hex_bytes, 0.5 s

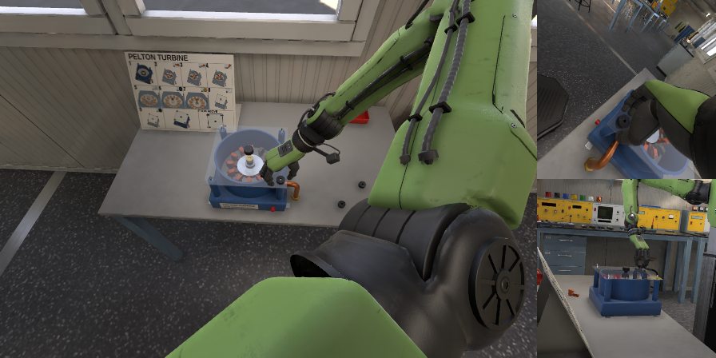R 35 567 365, 2 100 4, -98 3 -20, 40, tips 15 19 124, 24 74 125, 7 74 126, -10 41 66. Base. Head -37 57. Camera 742, 0 84 54, 100 0 0

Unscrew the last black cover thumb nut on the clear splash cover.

8008088247AA868C40961800800800800800800800800800800800800800800800800800
